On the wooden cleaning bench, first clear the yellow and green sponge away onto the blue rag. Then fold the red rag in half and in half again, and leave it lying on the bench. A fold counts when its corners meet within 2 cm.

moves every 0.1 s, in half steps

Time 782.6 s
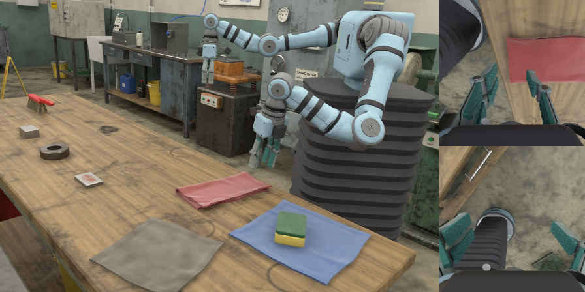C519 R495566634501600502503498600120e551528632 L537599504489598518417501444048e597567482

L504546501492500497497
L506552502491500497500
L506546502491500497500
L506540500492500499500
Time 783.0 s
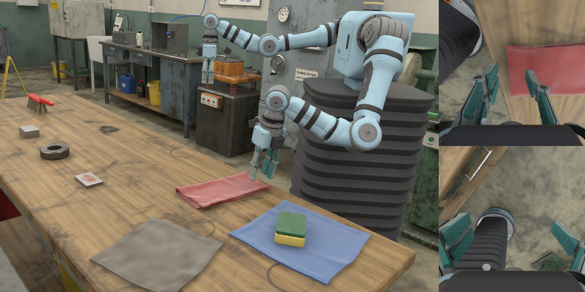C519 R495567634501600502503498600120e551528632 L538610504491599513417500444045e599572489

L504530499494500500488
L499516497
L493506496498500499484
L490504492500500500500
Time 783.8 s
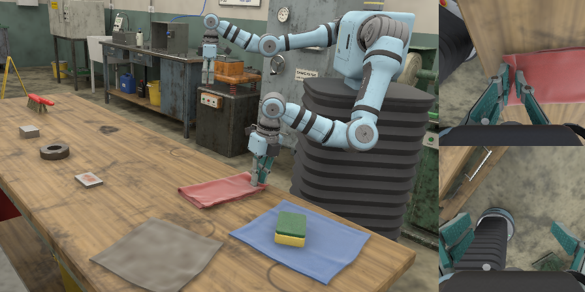C519 R495566634501600502503498600120e551528632 L536614502491599510417498444010e597573491

hold
hold
L500502500500500500495
L500502500500500500495
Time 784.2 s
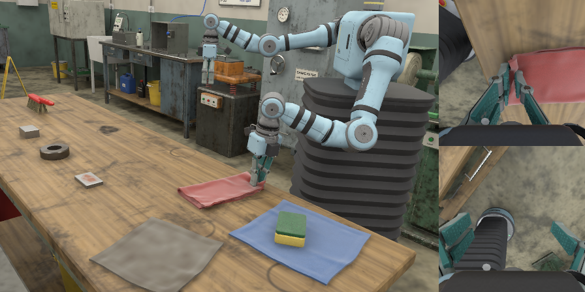C519 R495566634501600502503498600120e551528632 L535614502491599510417498444007e597572492

hold
hold
L501498498
L496482494501500503500
L489460490501500504500
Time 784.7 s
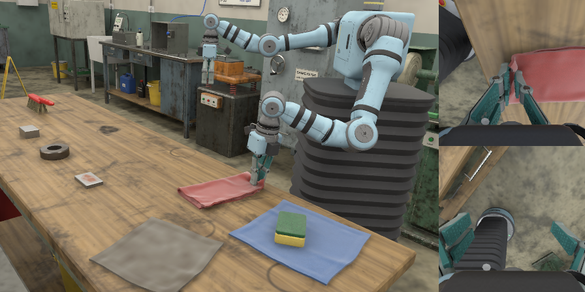C519 R495567634501600502503498600120e551528632 L535612501490599510417497444006e597572490

L478446482500500506500
L466440474499500508500
L454440468499500508500
L445446463499500508500
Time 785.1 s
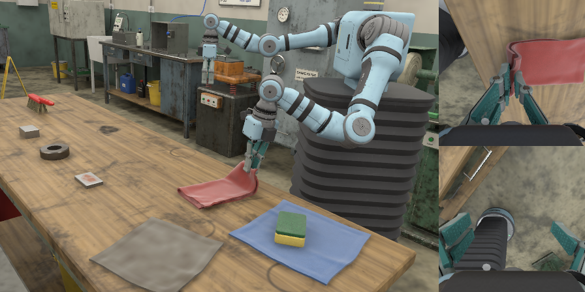C519 R495566634501600502503498600120e551528632 L527600496484598509417492444006e590566485

L436456458496498507500
L430468456492498504500
L425484452491498503500
L427502453489498501500
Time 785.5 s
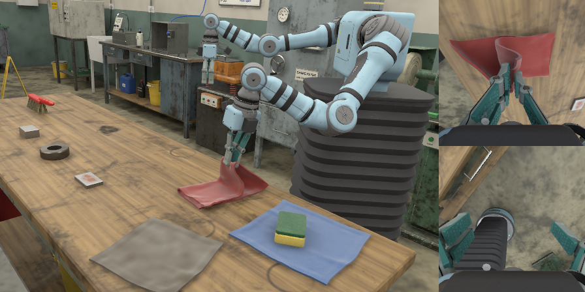C519 R495566634500600502503498600120e551528632 L512593486482598506418489444006e577559487

L432518456487498500500
L437530460487498502500
L454536468488498504500
L466536476490500505500
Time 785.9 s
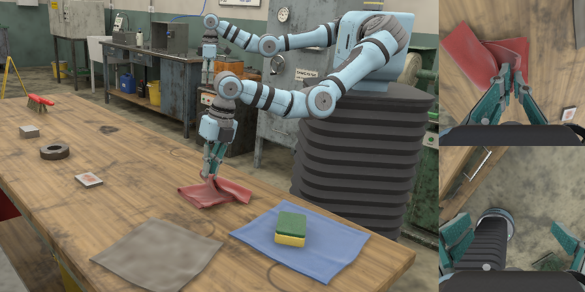C519 R494567634501600502503498600120e551528632 L499599478484599500418487444005e565551492

L481522487492500504500
hold
L500500500
hold
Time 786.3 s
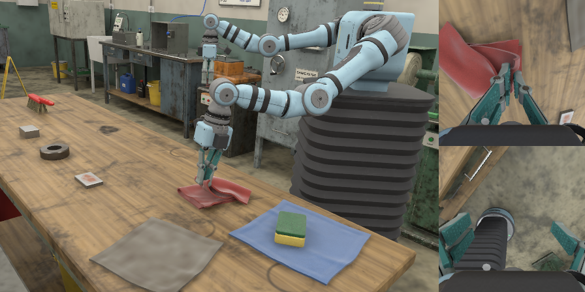C519 R495566634501600502503498600120e551528632 L497602476482598497419484444005e564550494

hold
L508490509492510499500
L515478520482520498500
L523474527474528496500
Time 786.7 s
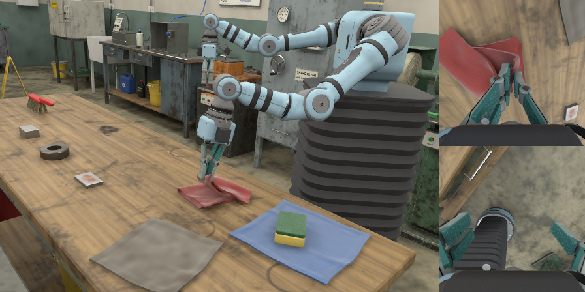C519 R494567633501600502503498600120e551528632 L499599479481598489414479454005e566554495

L529472528472534497500
L532474530470538501500
L535478528472538503500
L535484528475538506500
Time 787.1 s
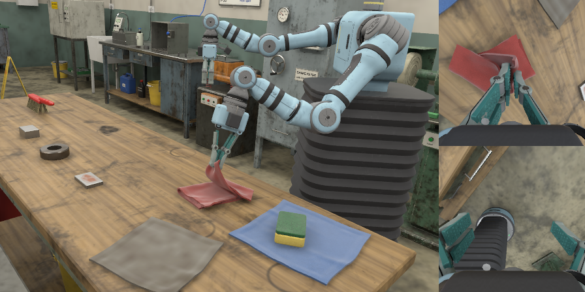C519 R495567634501600502503498600120e551528632 L505594484475594476406470482005e574563500

L533486528475540511500
L535492527479538514500
L541498528480540516500
L548508533482540517500
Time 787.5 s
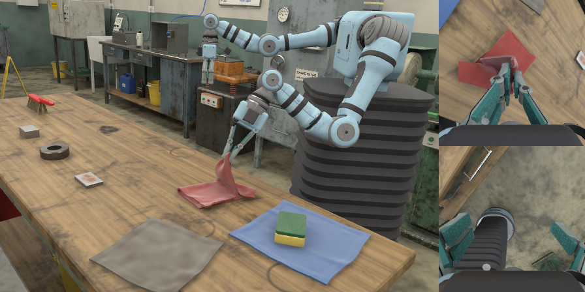C519 R494567634501600502503498600120e551528632 L513591490456585470410459516005e589573501

L555516537482538515500
L565530540489524509500
L570542544497508501500
L554540533509486492500
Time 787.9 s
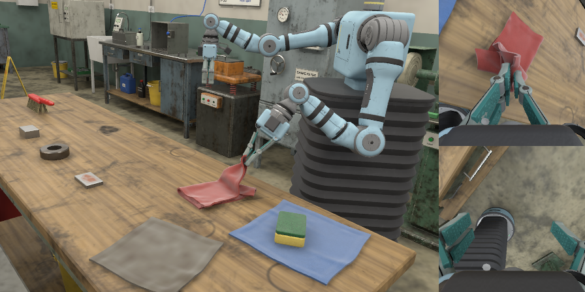C519 R495566634501600502503498600120e551528632 L528598499445579472417454533005e610580506

L539534523517468487500
L523528514520460484500
L515522507521458486500
L512518502525458487500
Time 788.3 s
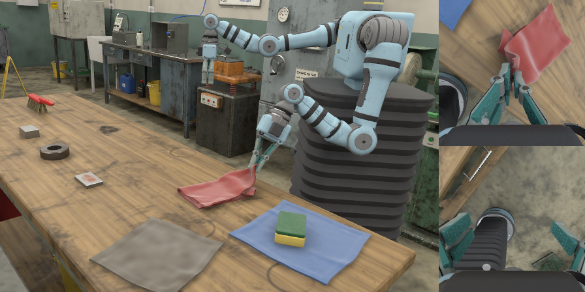C519 R494567634501600502503498600120e551528632 L533604502462588472408460500004e608582513

L510514501527460490500
L509512499525462494500
L507512498523464495500
L505510497520470496500
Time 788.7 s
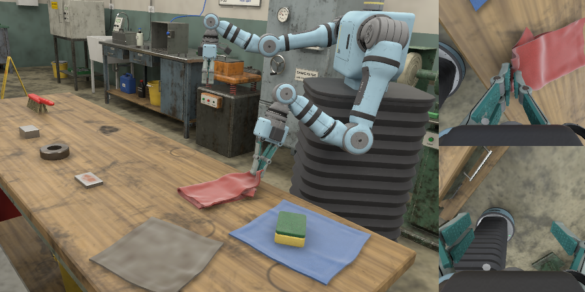C519 R495566634501600502503498600120e551528632 L535607502473594479411468468004e602580509

L504508499516476497500
L504504501511486499500
hold
hold
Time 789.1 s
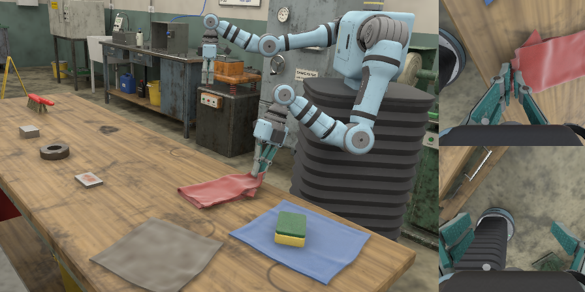C519 R495567634501600502503498600120e551528632 L535607502476595483414471458004e602579505

hold
L502506501505492504500
L502510501510486508535
L502508501507490504500
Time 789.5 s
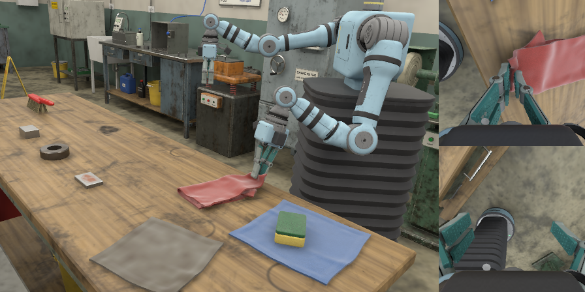C519 R494567634501600502503498600120e551528632 L536609503474595485418470452011e603579503

hold
hold
hold
hold
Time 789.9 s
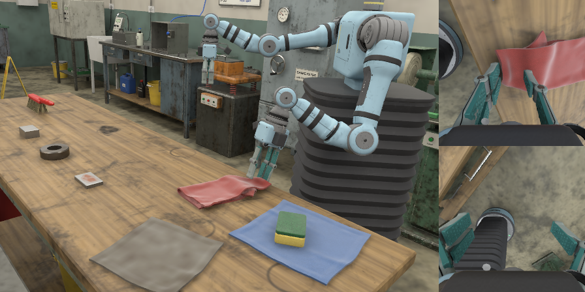C519 R495567634501600502503498600120e551528632 L536609503474595485418470451040e604579503

L502494501502502501504
L508472501511508504500
L513452500518518504500
L499458485513536498500
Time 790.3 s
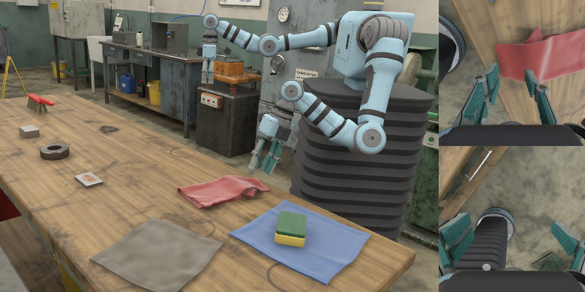C519 R494567634501600502503498600120e551528632 L537603503471596494415471455044e605576494

L477474467503550492500
L458488455495556490500
L449496451489558490500
L447496449486560491500
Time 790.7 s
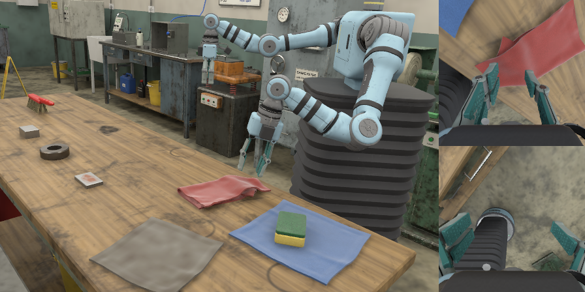C519 R495566633501600502503498600120e551528632 L529600494478597502403478493044e596567484

L450496448484560491500
L450494448484558491500
L451494450484558492503
L449496449482560492500
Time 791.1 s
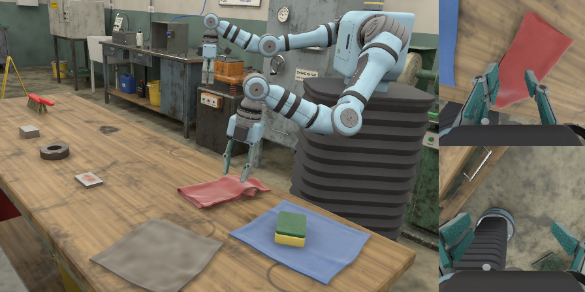C519 R495566634500600502503498600120e551528632 L518599482486599501409487538044e582561485

L449498451482558492500
L453500457483552494496
L459500459483550494500
L466498461485542495500
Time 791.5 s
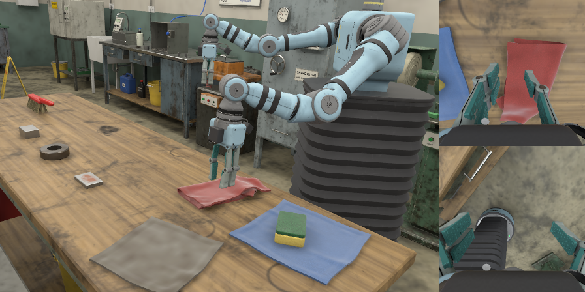C519 R494567634501600502503498600120e551528632 L507599472492600495432498573043e569553489

L471496467489534496500
L483498482492520499500
hold
hold
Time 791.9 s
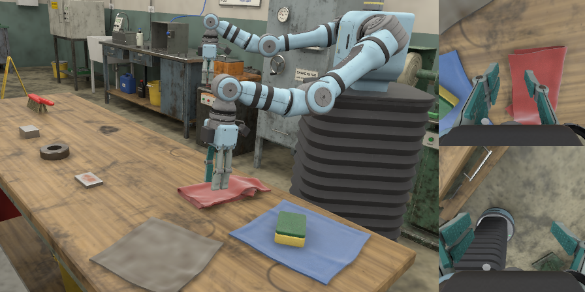C519 R494567634501600502503498600120e551528632 L503599468493599491445503584043e564549491

hold
L499520497497500501500
L497542495
L499548496497500501500
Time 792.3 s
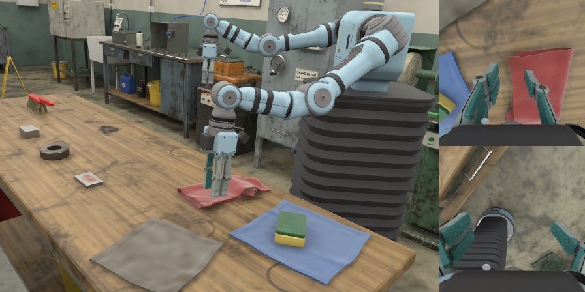C519 R495566634501600502503498600120e551528632 L503605467493599490445504583043e564549491

L499544497
L496538499
L498530499499498502489
L497516503
